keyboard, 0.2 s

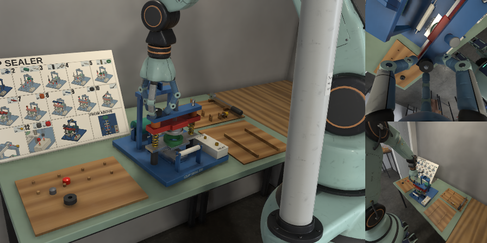R -44 377 866, 0 100 0, 75 0 -66, 42, tips 0 -29 147, 25 15 147, -26 15 147. Base. Camera 571, 3 43 90, 100 -7 0

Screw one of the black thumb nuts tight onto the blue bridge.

> x11 thumb 0 6 0 index -5 -3 0 middle 5 -2 0
